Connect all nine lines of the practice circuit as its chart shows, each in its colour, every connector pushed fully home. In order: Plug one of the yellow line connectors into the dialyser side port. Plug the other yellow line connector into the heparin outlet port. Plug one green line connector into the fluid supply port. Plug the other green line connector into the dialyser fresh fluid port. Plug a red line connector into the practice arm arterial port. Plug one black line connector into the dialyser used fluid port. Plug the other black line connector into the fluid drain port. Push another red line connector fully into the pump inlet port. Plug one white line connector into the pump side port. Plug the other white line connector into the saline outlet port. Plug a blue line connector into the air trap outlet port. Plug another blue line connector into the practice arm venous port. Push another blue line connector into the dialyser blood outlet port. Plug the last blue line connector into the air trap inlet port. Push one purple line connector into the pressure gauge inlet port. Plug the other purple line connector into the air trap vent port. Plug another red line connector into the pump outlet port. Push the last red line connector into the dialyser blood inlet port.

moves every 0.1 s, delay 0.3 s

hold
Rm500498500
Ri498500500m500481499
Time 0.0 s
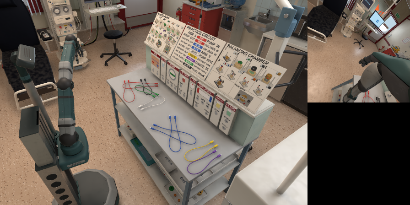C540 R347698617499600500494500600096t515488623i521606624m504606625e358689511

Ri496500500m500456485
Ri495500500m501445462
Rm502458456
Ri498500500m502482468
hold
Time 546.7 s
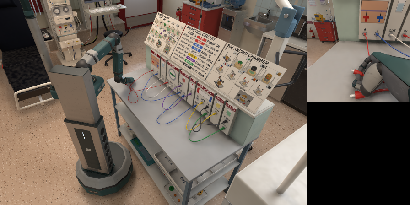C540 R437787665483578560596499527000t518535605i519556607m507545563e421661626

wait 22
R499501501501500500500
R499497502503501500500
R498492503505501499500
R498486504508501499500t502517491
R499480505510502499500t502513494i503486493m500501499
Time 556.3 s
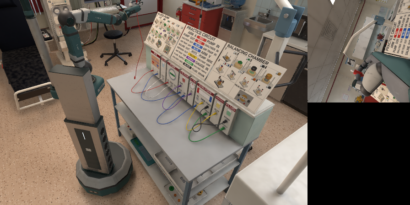C540 R471592650517457589599508486001t518535605i519556608m507546563e368601553

R531488455500512500500
R530492453500512500500
R528495451500512500500
R527499449500513500500
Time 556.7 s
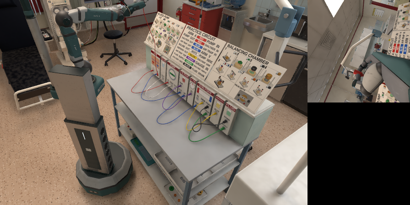C540 R482585635529457585596508472001t518535605i519556608m507546563e366601553

R526502448501513500500
R523503451501512500500
R515503469
R507502487500503500500
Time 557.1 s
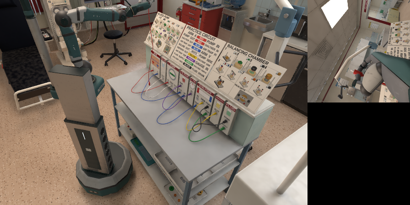C540 R495583613545457578588508454001t518535605i519556608m507546563e365601555

R502501496t503517490i504483489
Rt502513493i503487492m500500499
Rt502509496i502490495
Ri502491495
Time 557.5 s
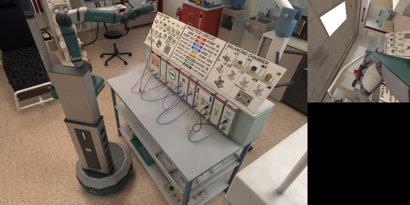C540 R499584605550457575585508448001t518535605i519556608m507546563e366601556

Rt501509496
hold
R500500499
R508500486500504500500
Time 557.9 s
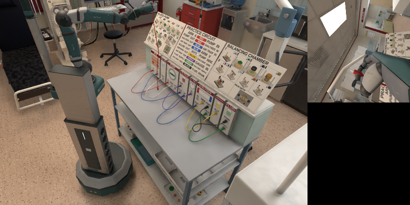C540 R499584605550456575585508448002t518535606i519557608m507546562e366601556

R518500467500508500500
R523499454500511500500
R523498449500512500500t502510495i502489494m500500501
R521498448500512500500t502512494i502487492
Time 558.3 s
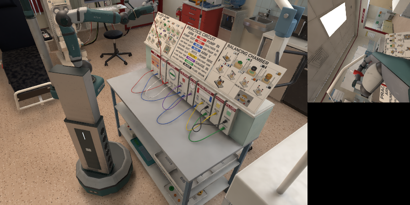C540 R503584599554457572582508443002t518535606i519557608m507546562e367601557

R519500447501512500500t502514493i502485491
R519503445501512500500t502516491i501484489
R519503444501512500500t503518490i503483488
R519503444500511500500t503519489i504482488
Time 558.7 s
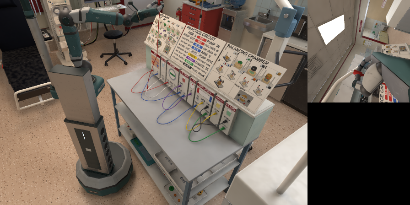C540 R511583580564457564573508432001t518535606i521556608m507546563e371600558

R518502445500511500500
R516503445501511500500
R515503443501511500500
R514504442501511500500
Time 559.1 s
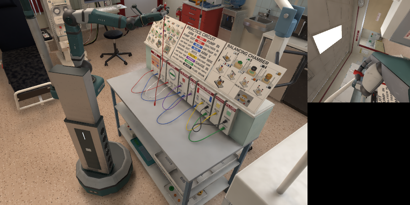C540 R520585558573457553561508421001t518535606i518556608m507546563e379600559

R514506443500510500500
R513507444500510500500
R513508444500509500500
R514509444501509500500
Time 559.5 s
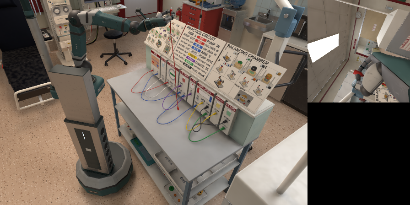C540 R528587532581457540548508413001t518535606i519556608m507546563e387601556

R515509444501508500500
R515508447500508500500
R513508451500507500500
R509506459500506500500
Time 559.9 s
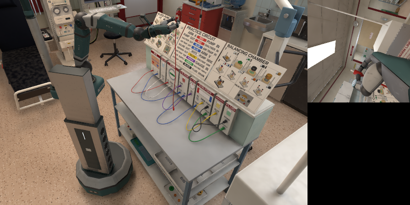C540 R534590510585457530537508407001t518535605i519556608m507546563e398604551

R506504467500505500500
R504502474
R503501479501503499500t502515492i503486491m500500499
R502501486t501511495i502489494
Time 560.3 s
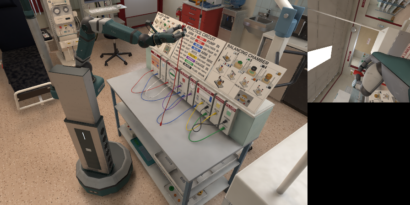C540 R539593494587457523529508405001t518535606i519556608m507546563e407608545

R500500494500501500500t502509496i502491495
hold
Rt502509496
hold
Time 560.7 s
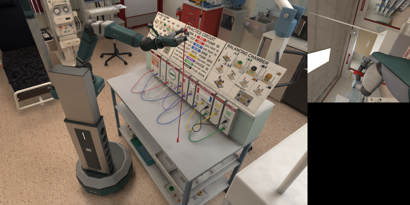C540 R541593487587456520527508404001t517535606i518557608m507546562e410609542

hold
R500500500
hold
R500500501
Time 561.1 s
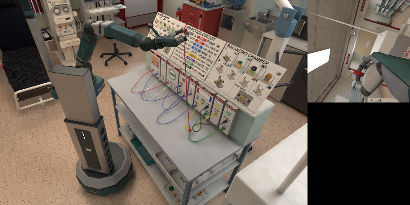C540 R541593487588456520526508404002t518535606i519557609m507546562e409609542

hold
R500500500
R499504502
R497510506500499500500
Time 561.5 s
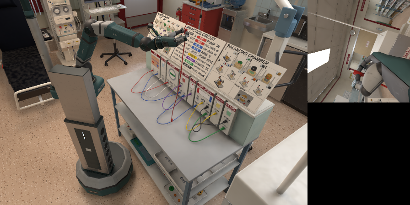C540 R541593487588456520526508404002t518535606i519557609m507546562e409609542

R495516511
R493520514500498500500
R492527519500498500500
R491533524500497500500t501510495i501490494m500500501
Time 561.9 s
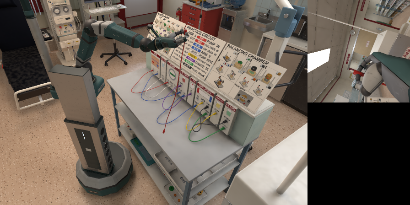C540 R540596488588456521527508404002t518535606i519557609m507546562e408609543

R489537528500496500500t501512494i501488493
R487540532500496500500t502514492i502486491
R487541533500495500500t502516491i503484490
R489542534500495500500t503517490i502483488
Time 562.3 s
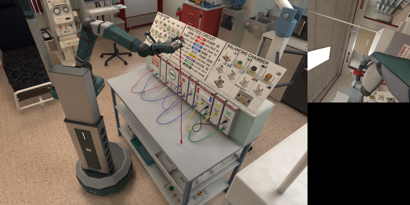C540 R536608497587456524530508405002t518535606i519557608m507546562e405607546

R489543535500495500500t503519489i503481487
R488544537499495501500
R488543538499495501500i504482488
R488542538499494502500
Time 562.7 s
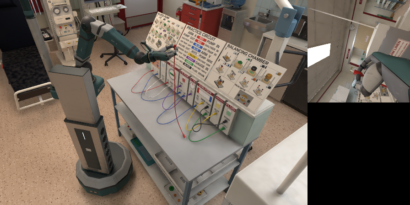C540 R530626510585456529536509407001t518535605i519556608m507546563e404606548

R490541538498494502500
R491540539498494503500
R491539539498494503500
R489538539497494503500
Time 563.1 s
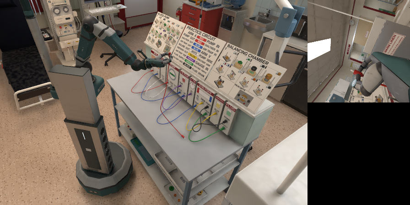C540 R524644525584459536543508410001t518535605i518556608m507546563e407607550

R489538540496494504500
R490538540496494505500
R491537540496494506500
R492537539495494507500
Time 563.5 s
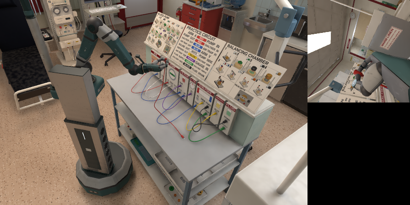C540 R519661541582464544549507413001t518535605i518556608m507546563e413610553

R492538538494494508500
R493539537493494509500
R493540535493494511500
R493541534492494512500
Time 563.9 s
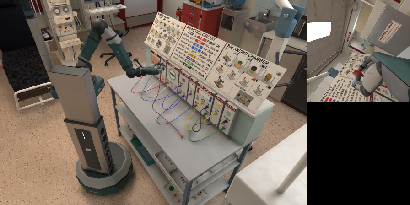C540 R515680559581477554557506418001t518535606i518556608m507546563e420613556

R493541532492493512500
R494542531492493513500
R498543530492493515500
R503544529491493516500
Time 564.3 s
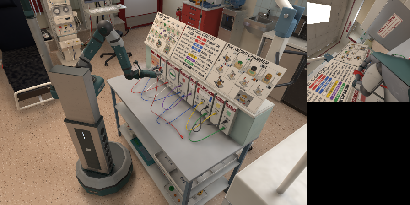C540 R512695571578494562562507422001t518535606i518556608m507546563e426617561

R505542526492493516500
R506540523493494517500
R507539520494495518500
R509538519494495518500
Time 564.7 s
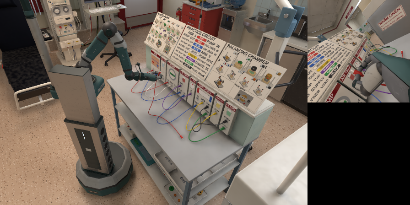C540 R512717585569521569568512428001t518535606i518556608m507546563e431622566

R510537518495496518500
R511534516495496519500
R512532514495497519500
R513531512496498518500
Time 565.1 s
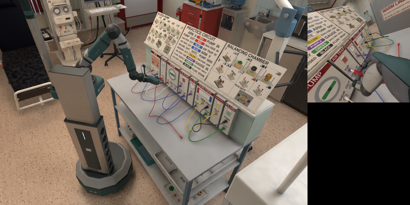C540 R515733592558540571569523431001t518535606i518556608m507546563e435626570

R512526509497499515500
R510520507497499512500
R507516505497499510500
R506514504498499508500
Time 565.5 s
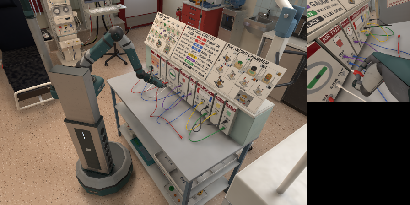C540 R519747599542557570564536432001t518535606i518556608m507546563e439631573

R504509503499500505500t502518489
Rt502514492i503486491m500500499
Rt501510495i502490494
Rt501509496i502491495
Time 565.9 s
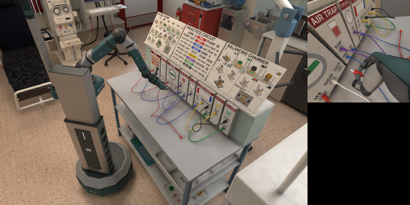C540 R522755601533565569559542432001t518535606i518556608m507546563e442635574

hold
hold
hold
R500500500
